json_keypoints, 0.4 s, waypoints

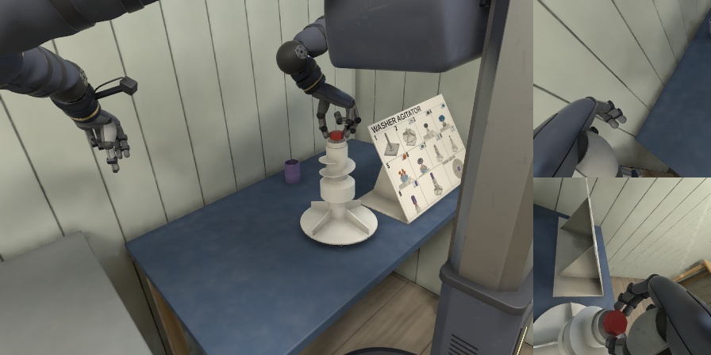R 307 -137 292, 0 0 -100, -61 -79 0, 34, tips 15 19 124, 24 69 125, 6 69 125, -10 41 66, -21 39 60. L 559 331 322, 0 0 -100, -87 50 0, 68, tips 15 -5 124, 24 -88 125, 6 -88 125, -10 -40 66, -22 -39 59. Base. Camera -217 512 587, 71 -55 -44, -65 -75 -11
{"right": {"points": [306.7, -136.9, 412.2, 323.4, -115.2, 292.3, 290.4, -158.5, 292.2], "thumb": [15.1, 19.3, 124.3], "index": [23.9, 68.8, 125.2], "middle": [5.9, 68.6, 125.4], "ring": [-9.6, 40.7, 66.1], "little": [-21.3, 39.2, 59.6]}, "left": {"points": [559.1, 331.5, 441.5, 520.7, 353.3, 321.6, 596.6, 309.4, 321.4], "thumb": [15.0, -5.4, 124.3], "index": [23.7, -88.0, 125.3], "middle": [6.2, -88.1, 125.0], "ring": [-9.9, -40.0, 66.2], "little": [-21.6, -38.8, 59.5]}, "base": [0.0, 0.0, 0.000]}

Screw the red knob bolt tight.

{"right": {"points": [306.4, -137.8, 411.9, 321.7, -118.5, 291.9, 292.0, -157.7, 291.9], "thumb": [15.1, 18.7, 124.3], "index": [23.5, 67.0, 125.4], "middle": [5.9, 60.4, 125.4], "ring": [-9.6, 40.7, 65.7], "little": [-21.0, 39.3, 59.1]}, "left": {"points": [558.8, 329.8, 442.1, 520.3, 351.8, 322.2, 596.3, 307.8, 321.9], "thumb": [15.1, -5.5, 124.3], "index": [24.1, -88.2, 125.3], "middle": [5.7, -88.5, 125.4], "ring": [-10.0, -40.2, 65.4], "little": [-21.3, -38.8, 59.6]}, "base": [0.2, 0.0, 0.000]}
